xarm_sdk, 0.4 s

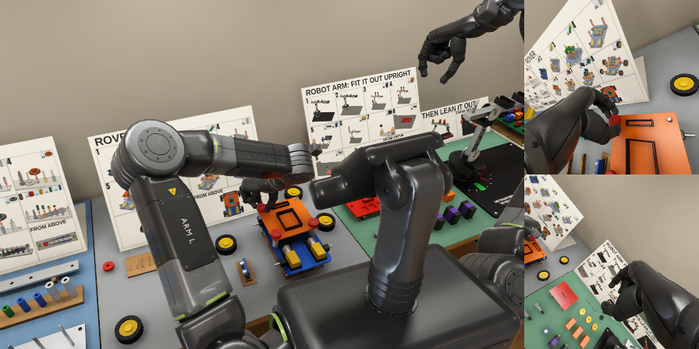R 460 -351 409, 0 0 -100, 91 42 0, 17, tips 15 24 124, 15 69 126, 6 44 74, -10 40 66, -21 40 59. L 475 49 102, -1 0 -100, -85 -52 0, 18, tips 15 -29 124, 24 -62 125, 6 -62 125, -10 -41 58, -21 -40 53. Base. Camera -156 249 758, 73 -23 -64, -30 -95 0
right.set_servo_cartesian([460.3, -350.6, 409.2, 180.0, -0.2, 114.9])
right.set_gripper_position(153)
right.move_thumb(15.4, 24.2, 124.1)
right.move_index(15.4, 69.4, 125.7)
right.move_middle(6.5, 43.6, 73.8)
right.move_ring(-9.8, 40.0, 65.8)
right.move_little(-20.9, 39.6, 59.4)
left.set_servo_cartesian([475.2, 48.7, 102.0, 179.7, 0.3, -58.6])
left.set_gripper_position(157)
left.move_thumb(15.4, -29.4, 124.1)
left.move_index(24.1, -61.9, 125.0)
left.move_middle(5.7, -62.4, 125.2)
left.move_ring(-9.7, -40.5, 58.4)
left.move_little(-21.3, -40.2, 53.1)
base.move(0.0, 0.0, 0.0)

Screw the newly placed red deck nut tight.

right.set_servo_cartesian([460.6, -350.6, 409.2, 180.0, -0.2, 114.9])
right.set_gripper_position(159)
right.move_thumb(15.8, 23.8, 124.7)
right.move_index(15.3, 68.4, 125.4)
right.move_middle(6.5, 43.7, 73.8)
right.move_ring(-9.9, 40.1, 65.8)
right.move_little(-21.0, 39.2, 60.0)
left.set_servo_cartesian([476.2, 47.7, 101.6, 179.6, 0.4, -94.6])
left.set_gripper_position(24)
left.move_thumb(14.8, -37.3, 122.2)
left.move_index(22.7, -58.4, 123.7)
left.move_middle(5.7, -58.1, 123.6)
left.move_ring(-9.7, -41.9, 56.6)
left.move_little(-21.3, -41.2, 51.8)
base.move(0.1, 0.0, 0.0)
